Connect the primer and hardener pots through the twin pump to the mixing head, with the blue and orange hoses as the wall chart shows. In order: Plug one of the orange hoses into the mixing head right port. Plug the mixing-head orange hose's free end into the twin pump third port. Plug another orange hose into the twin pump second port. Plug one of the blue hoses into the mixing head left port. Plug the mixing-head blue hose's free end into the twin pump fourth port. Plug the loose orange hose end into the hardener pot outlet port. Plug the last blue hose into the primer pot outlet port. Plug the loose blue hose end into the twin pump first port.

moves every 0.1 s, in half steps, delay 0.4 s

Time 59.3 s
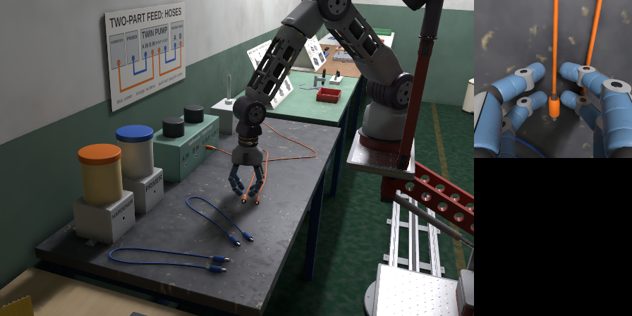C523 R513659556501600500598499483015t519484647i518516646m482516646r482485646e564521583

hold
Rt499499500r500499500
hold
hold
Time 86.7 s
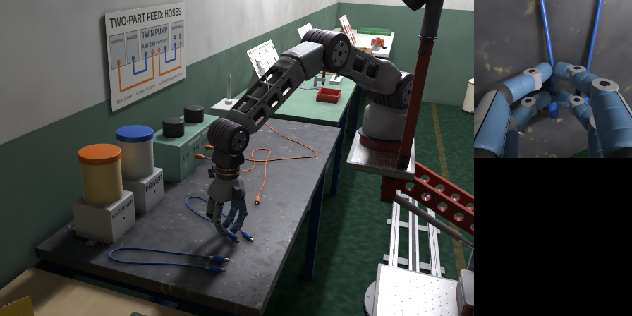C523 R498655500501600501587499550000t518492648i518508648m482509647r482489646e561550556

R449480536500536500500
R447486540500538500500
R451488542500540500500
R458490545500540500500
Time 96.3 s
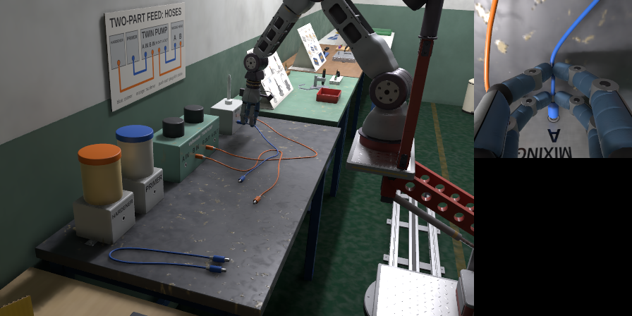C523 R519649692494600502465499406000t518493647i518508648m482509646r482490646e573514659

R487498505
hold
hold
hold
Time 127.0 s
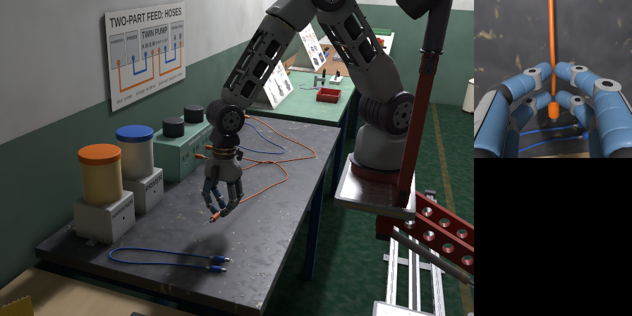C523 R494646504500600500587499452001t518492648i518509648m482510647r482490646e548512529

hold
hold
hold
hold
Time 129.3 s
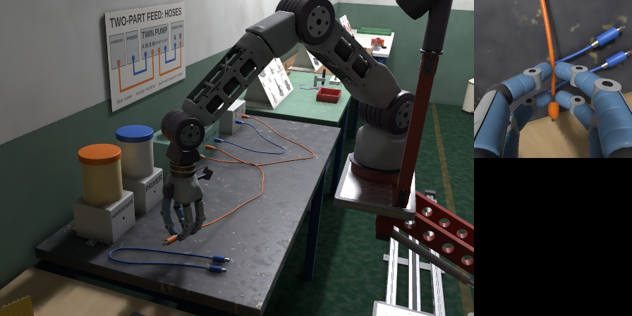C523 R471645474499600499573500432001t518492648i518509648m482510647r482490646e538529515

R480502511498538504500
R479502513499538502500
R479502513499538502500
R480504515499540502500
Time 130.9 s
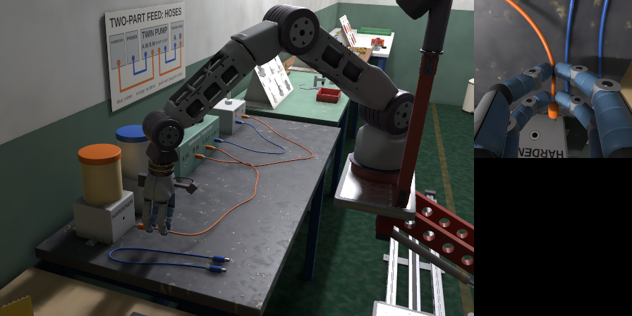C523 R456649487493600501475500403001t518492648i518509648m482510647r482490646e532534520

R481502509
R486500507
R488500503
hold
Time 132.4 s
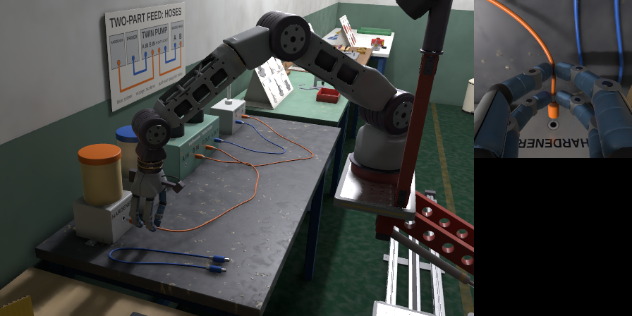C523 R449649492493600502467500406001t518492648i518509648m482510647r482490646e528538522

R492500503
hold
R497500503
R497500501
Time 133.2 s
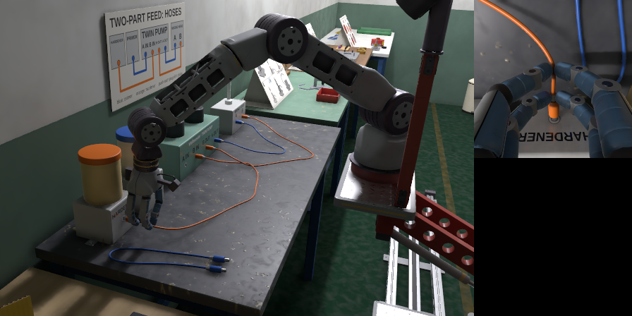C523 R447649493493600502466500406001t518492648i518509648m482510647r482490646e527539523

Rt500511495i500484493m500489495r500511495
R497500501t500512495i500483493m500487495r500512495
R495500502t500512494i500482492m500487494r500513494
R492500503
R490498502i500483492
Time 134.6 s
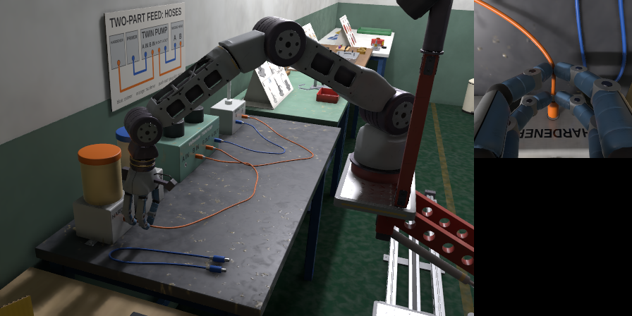C523 R445649493494600502466500406001t518492648i518509648m482509646r482491646e525541523

R502500501
R503500499
hold
Rt500509496i500487495m500491497r500509497
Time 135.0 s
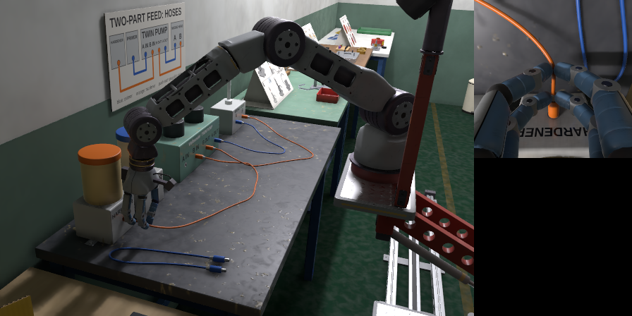C523 R445649493493600502466500406001t518492648i518509648m482509646r482491646e525541523

Rt500507497i500490496m500495498r500505498
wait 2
Rt500504497i500494497m500497498r500503498
Rt500497498i500501498m500502499r500498499
Rt500493499i500506499m500505500r500495500
Rt500493500i500507500m500506501r500494501
hold
R500500500i500503500m500502500
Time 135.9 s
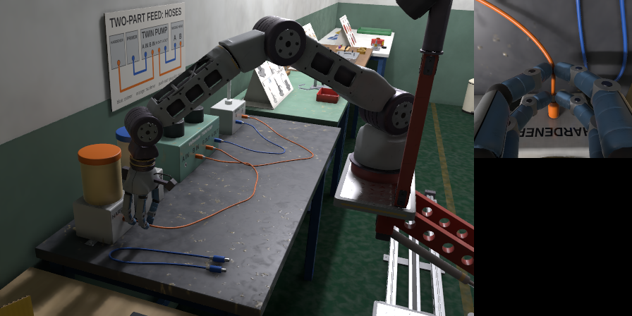C523 R445649493493600502466500406002t518491647i518509647m482510646r482490646e526541523

Rr500499500
hold
hold
hold
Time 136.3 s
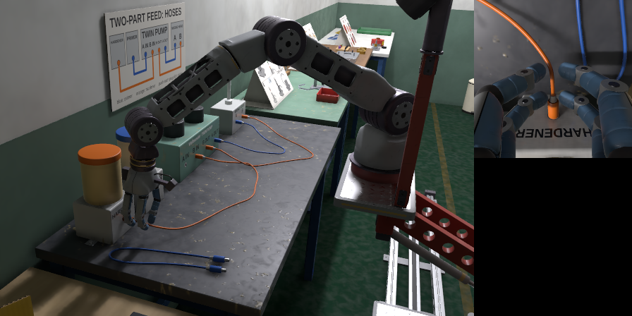C523 R445649493493600502466500406015t518484647i518516647m482515646r482484647e526541523

hold
R502496501
R503490499
R503480499499500497500
R505472498
R508468497498506495500
R514472493498512495500
R519482491498520495500
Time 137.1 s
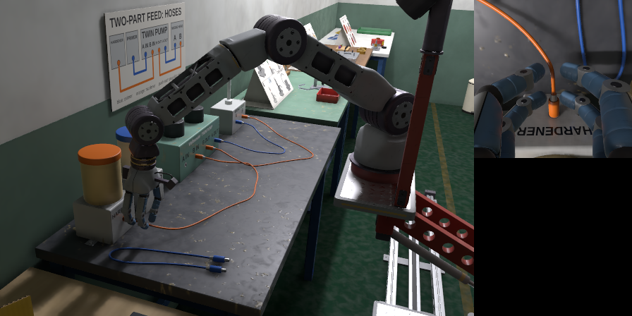C523 R445647493494600502466500406015t518484647i518516647m482515646r482484647e526540523

R527488488499528497500
R529494484499536497500
R530498481499538497500
R530502483499540497500
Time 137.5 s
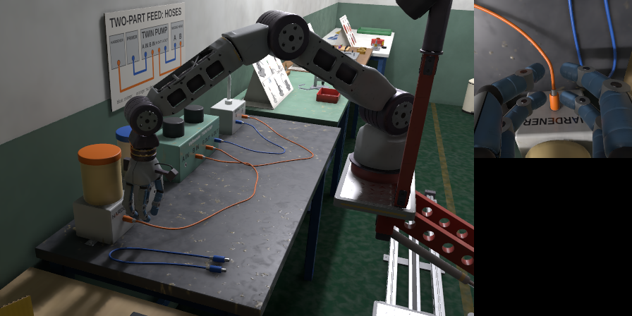C523 R449642492497600501457500410015t518484647i518516647m482515646r482484647e528537524

R531500485498540499500
R528502486498540499500
R525502487498540499500
R520502489499540497500
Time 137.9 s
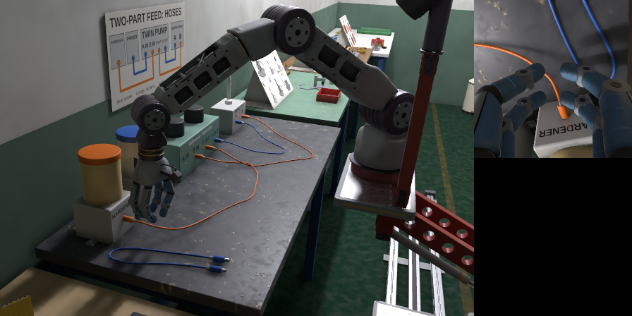C523 R454641489499600501437500423015t518484647i518516647m482515646r482484647e531533522

R517500490498540499500
R516504489500540500500
R517504492500540500500
R517506492500540500500
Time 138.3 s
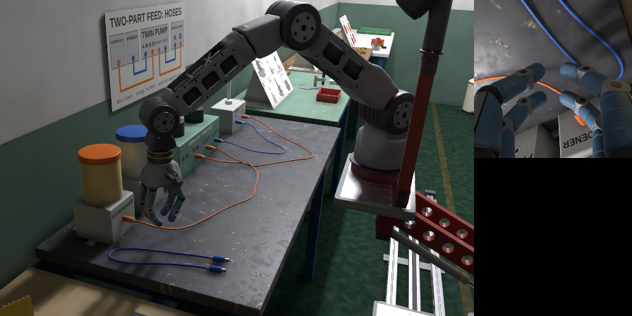C523 R460642486500600500415500447015t518484647i518516647m482515646r482484647e533531521

R515504491500540500500
R516504489500540500500
R515502491500540500500
R517502492500540500500
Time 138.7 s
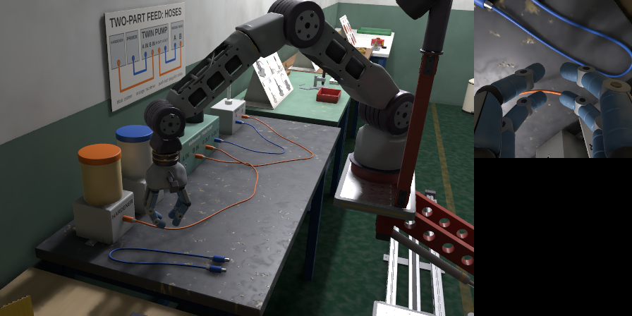C523 R463642484499600500404499473015t518484647i518516647m482515646r482484647e535529520

R514502493500538500500
R515504491500538500500
R515504491500540500500
R517504492500540500500
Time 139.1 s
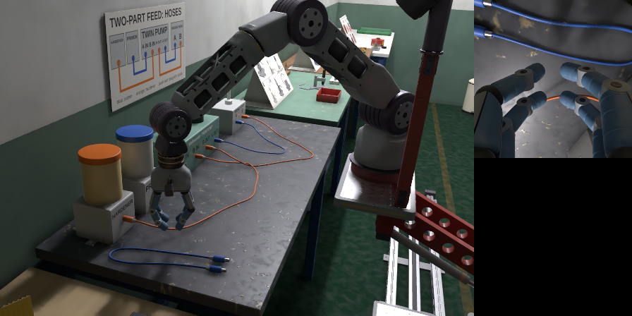C523 R466643483499600500400499498015t518484647i518516647m482515646r482484647e536528519

R516504494500540500500
R515504491500540500500
R515504491500540500500
R515504491500540500500
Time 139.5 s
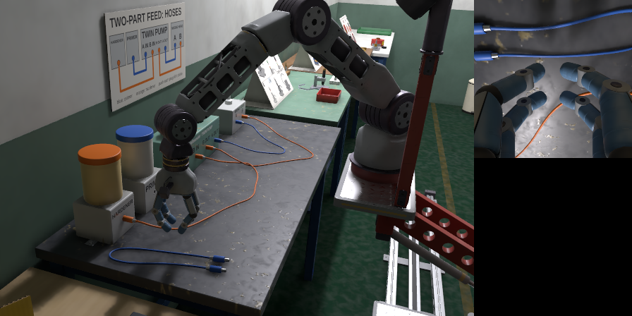C523 R470644481499600501404499529015t518484647i518516647m482515646r482484647e538527518

R514504493498540499500
R515504491498540499500
R515504491500540500500
R516504489500540500500
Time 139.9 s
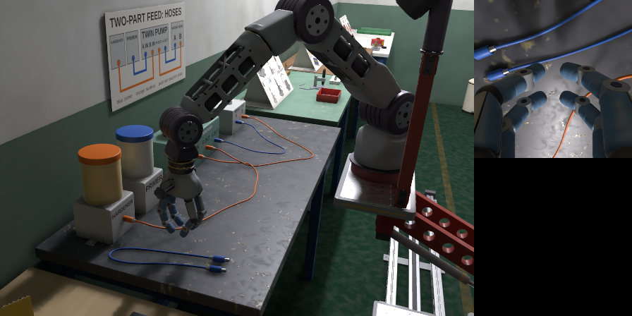C523 R473645479500600501417499555015t518484647i518516647m482515646r482484647e539526517

R517502492500540500500
R517502492500540500500
R515504491500540500500
R515504491500538500500
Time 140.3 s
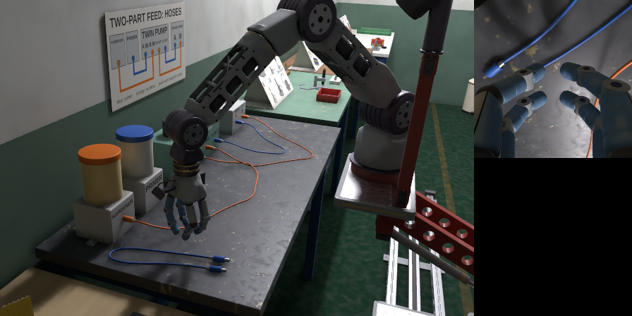C523 R476646477500600500436500577015t518484647i518516647m482515646r482484647e540526516

R515504491500538500500
R515504491500540500500
R515506491500540500500
R517508492500540500500
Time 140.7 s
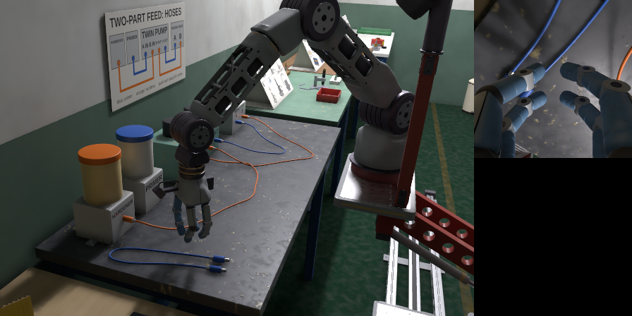C523 R479646476500600500456500590015t518484647i518516647m482515646r482484647e542525515

R514512493500540500500
R513520495500540500500
R511526494500536500500
R511530496500530500500
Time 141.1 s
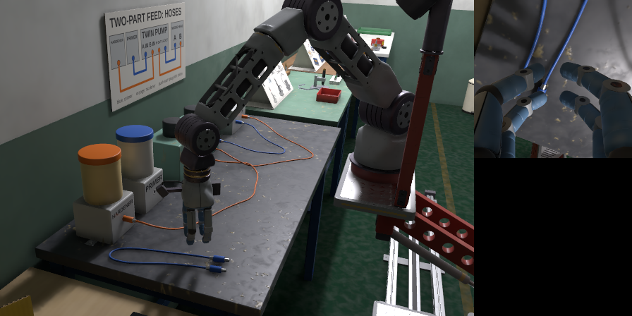C523 R482647474500600500487500599015t518484647i518516647m482515646r482484647e543524514

R507530499500522500500
R503530499500514500500
R502526501
R500520500
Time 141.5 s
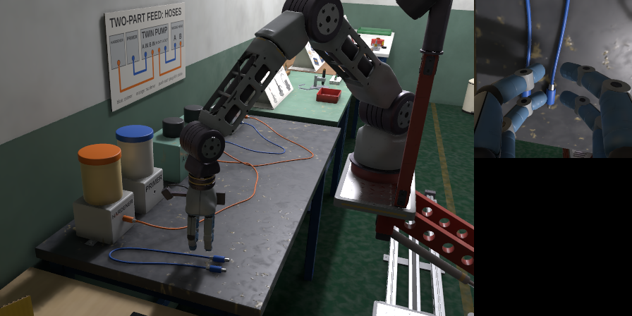C523 R484653473500600500511500599015t518484647i518516647m482515646r482484647e543526512

R500510500
R498506499
hold
R500500500
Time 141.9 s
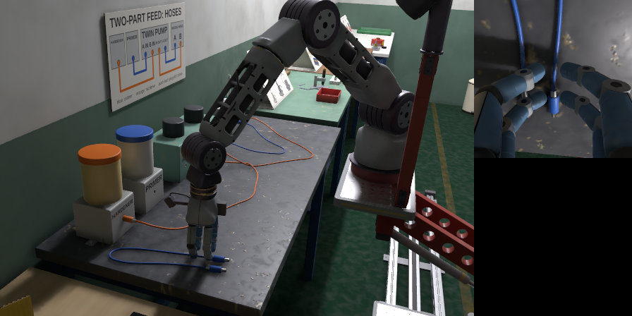C523 R485657473500600500515500599015t518484647i518516647m482515646r482484647e541529511

hold
hold
hold
R500502500
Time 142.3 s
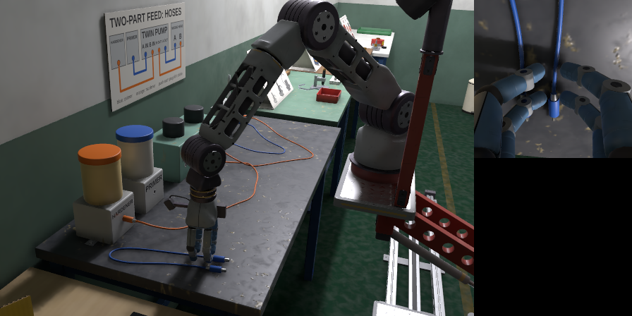C523 R485658473500600500515500599015t518484647i518516647m482515646r482484647e541529511

R503504499
R503506499
R504508500
R502508501
R502508501
R500506500
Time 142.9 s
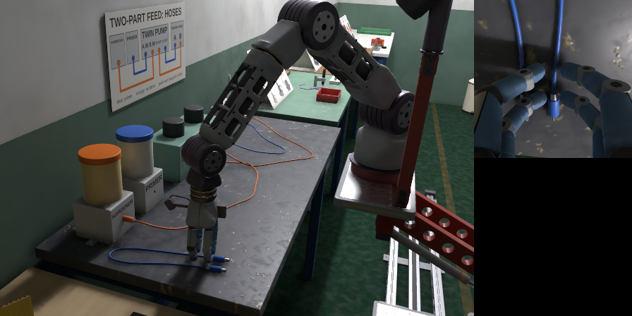C523 R485658473500600500515500599015t518484647i518516647m482515646r482484647e541529510

R502504501
R500504500
hold
hold
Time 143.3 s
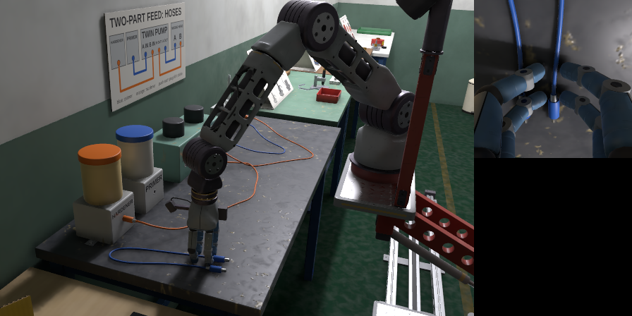C523 R485660473500600500515500599015t518484647i518516647m482515646r482484647e540530510

hold
Rt500503500i500497500m500497500r500503500
Rt500505500i500495500m500496500r500504500
Rr500504500
Rt500505500i500495500m500496500r500504500
Rt500505500i500495500m500496500r500504500
Rt500505500i500495500m500496500r500505500
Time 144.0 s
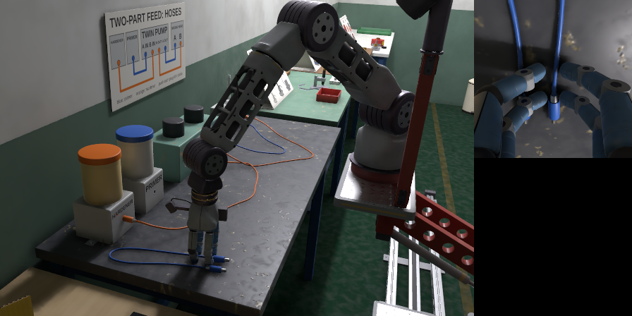C523 R485660473500600500515500599009t518488647i518513646m482513646r482487646e540530510

Rt500505500i500495500m500501500r500499500
Rt500506500i500494500r500499500
Rt500507499i500493499
Rt500504498i500495498m500496499r500504499
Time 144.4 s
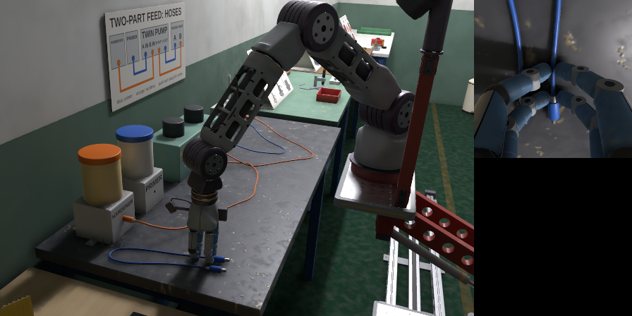C523 R485660473500600500515500599002t518491647i518510647m482511647r482489647e540530510

Rt500508496i500489495m500490497r500510497
Rt500512494i500484493m500486495r500515495
Rt500513494i500482492m500485494r500515494
hold
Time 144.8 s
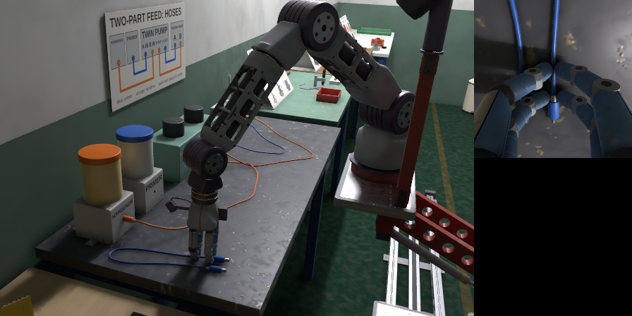C523 R485660473499600500515500599001t518492649i518510648m482512647r482488647e541530510

hold
Ri500483492
hold
hold
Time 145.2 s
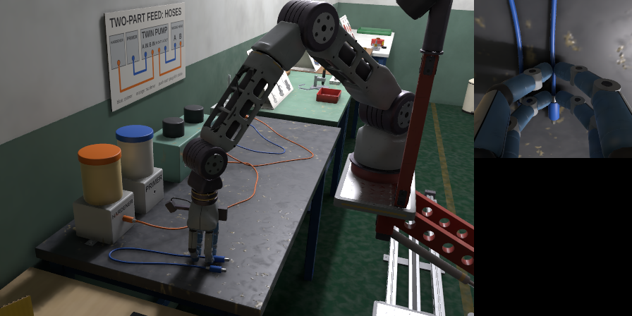C523 R485660473500600500515500599001t518492648i518509648m482510646r482491647e540530510

R501504503
R502502501
R502496501
R502490501
R502482505500494500500t500512495i500485493m500488495r500512495
R503474508500486500500t500509497i500489496m500492497r500508497
R506464511500478500500t500508497i500490497m500494498r500506498
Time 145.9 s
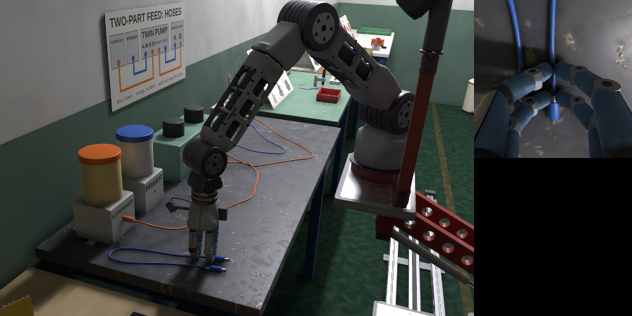C523 R485659473500600500515500599001t518492648i518509648m482510646r482491647e541530510

R509460515500470500500i500490496
R512462518500464500500m500493497r500507497
R513468521501462498500
R511474525501462498500
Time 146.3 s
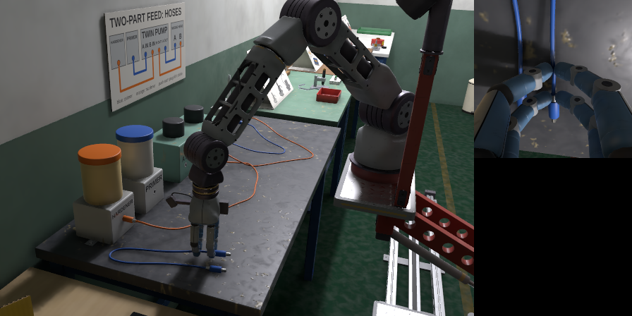C523 R486653475500600500504500600001t518492648i518510648m482510647r482490647e543526512

R509482528500462500500
R508486530500460500500
R510490531500460500500
R510490531500460500500
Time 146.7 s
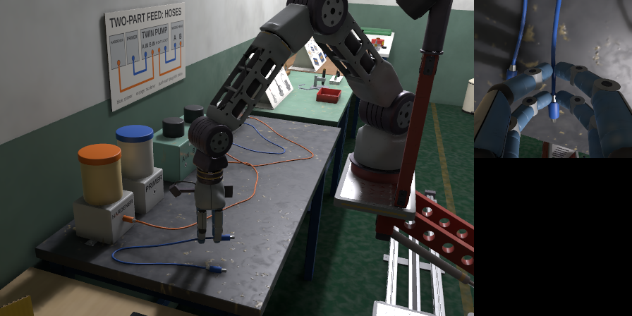C523 R489647479500600500477500597001t518492648i518510648m482510647r482490647e546520516

R510490531500462500500
R510490531501462498500
R508490530500460500500
R508492530500460500500
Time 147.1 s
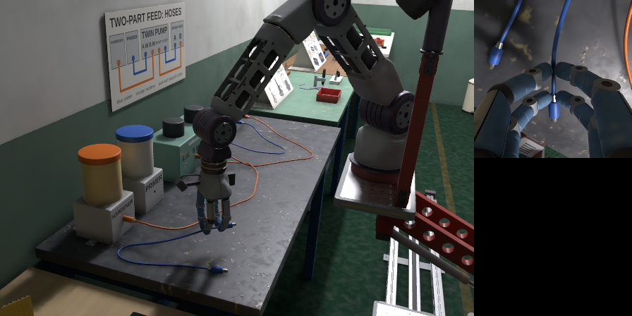C523 R491645486500600500451500587001t518492648i518510648m482510647r482490647e548516520

R507492529500460500500
R504494530501462498500
R500496530503462499500
R499498528502462501500
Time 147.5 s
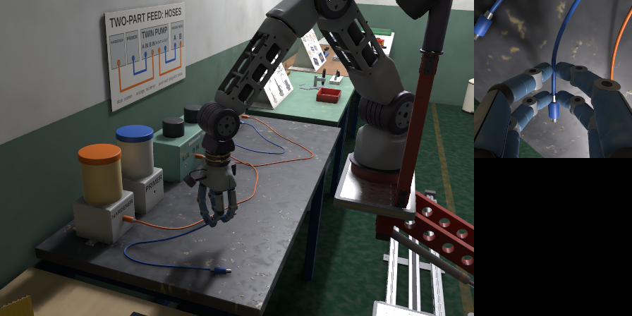C523 R492643492500600500428500570001t518492648i518510648m482510647r482490647e550513523

R497500527500460500500
R496500529500460500500
R495500531501460498500
R496500529503460499500
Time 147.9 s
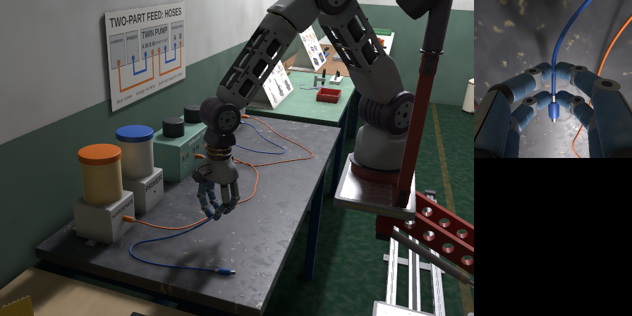C523 R493642497500600501414499551001t518492648i518510648m482510647r482490647e550511527

R493500530502462501500
R496500529502462501500
R496500529500460500500
R495502526500460500500
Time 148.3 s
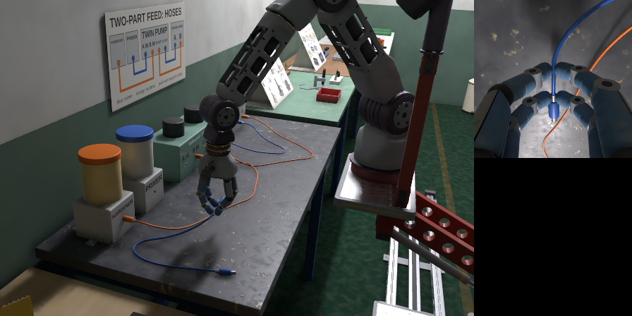C523 R492642503500600501403500524001t518492648i518510648m482510647r482490647e550510530

R490502526500462500500
R489502524503462499500
R485502524503460499500
R484504521502460501500
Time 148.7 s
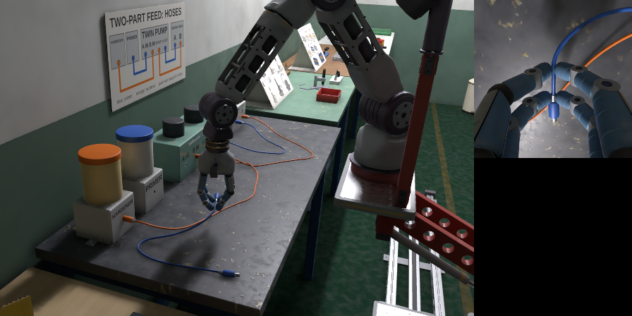C523 R490643510499600501400499493001t518492648i518510648m482510647r482490647e549510532

R479506522500460500500
R479506522500462500500
R479508522502462501500
R482506520501462503500
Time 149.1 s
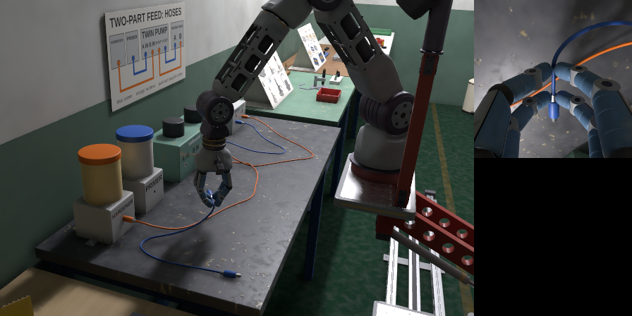C523 R487643514499600502406500466001t518492648i518510648m482510647r482490647e548510535

R480506520502462501500
R483506519500464500500
R485506515500470500500
R491504511502478501500
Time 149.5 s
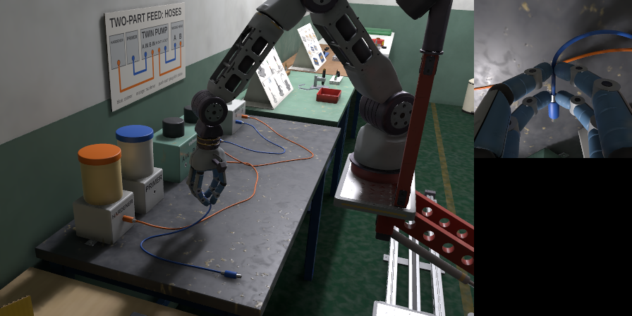C523 R484645518498600502417500444001t518492648i518509648m482510647r482490647e545512537

R492502508502486501500
hold
hold
hold
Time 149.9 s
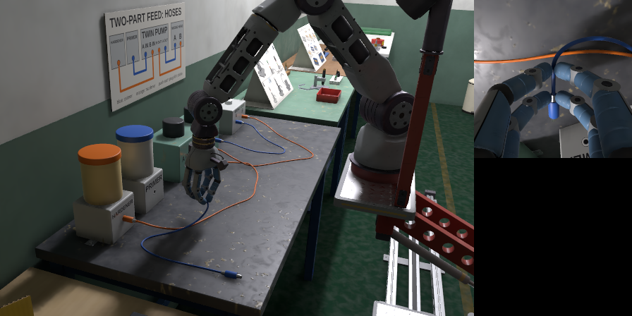C523 R480646521497600503432500427001t518492648i518509648m482510647r482490647e543513538

R497500501500496500500
R492502503500490500500
R485506509500484500500
R479510513499476502500
R472512514499470502500
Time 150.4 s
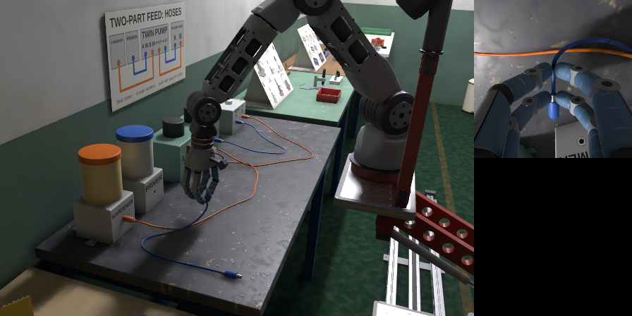C523 R480646522497600502434500425001t518492648i518509648m482510647r482490647e543513538

R469512515502466501500
R464510517502468501500
R462508516501472503500
R465506515499480502500
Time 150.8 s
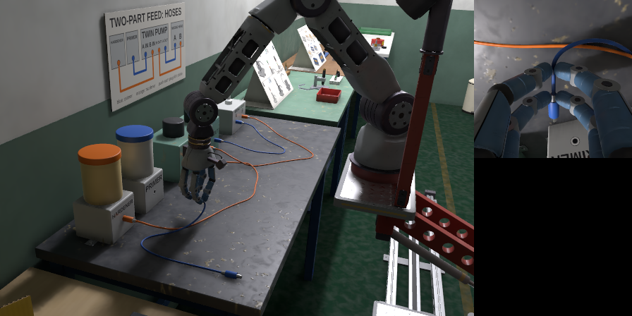C523 R476647524496600502446499416001t518492648i518509648m482510647r482490647e540515539

R468504512500488500500
R473502512500494500500
R477502507
R485498504
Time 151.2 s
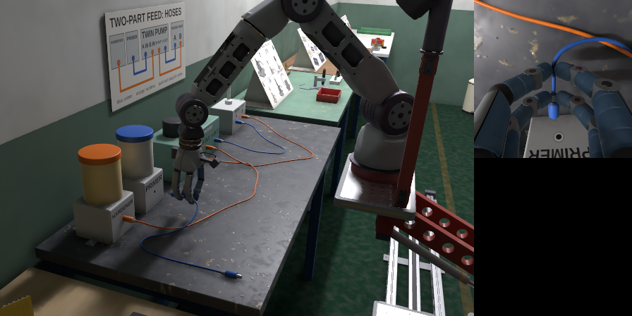C523 R468649527495600501464499407001t518492648i518509648m482510647r482490647e536519541

R490500502
R497500503
hold
hold
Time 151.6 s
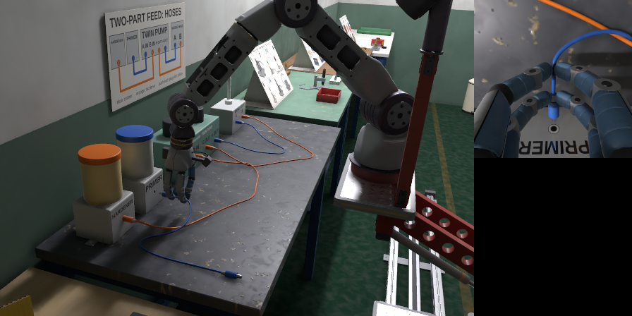C523 R464649529495600501466499406001t518492648i518509648m482510647r482490647e534522542

hold
R497500501
R495498502
R494498504
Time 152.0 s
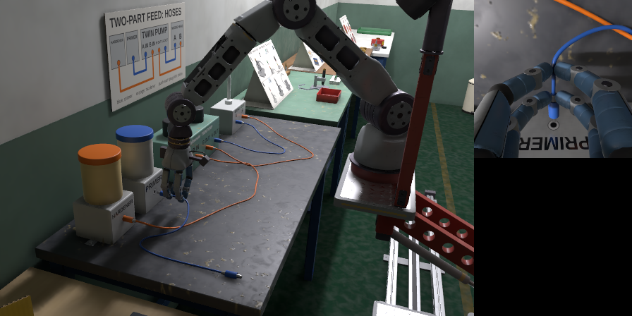C523 R463649529495600501466499406001t518492648i518509648m482510647r482490647e533522542

R492498503
R489500504
R489500504
R494500504
R497500503
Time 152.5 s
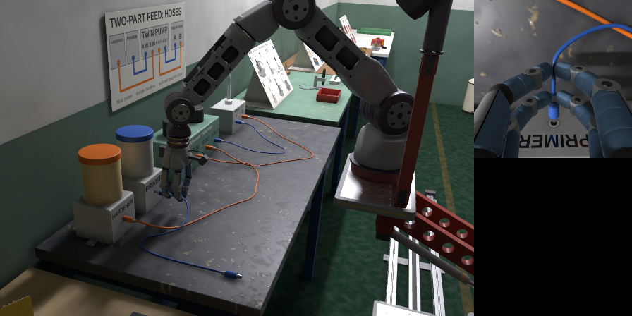C523 R462649530495600501466500406001t518492648i518509648m482510647r482490647e533522543

R497500503
hold
Rt500509496i500488495m500491497r500508497
Rt500510495i500487494m500490496r500510496
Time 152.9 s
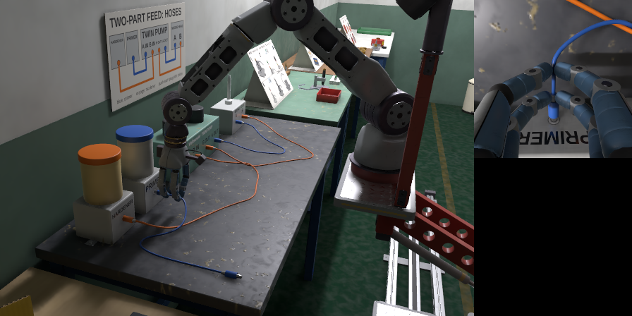C523 R460649530495600501466500406001t518492648i518509648m482510647r482491647e532523543

Rt500511495i500485493m500488495r500512495
Rt500512494i500484492m500487494r500513494
R496498500t500513494i500482492m500486494r500514494
R493498501
R490500502
R489500504
R489498504
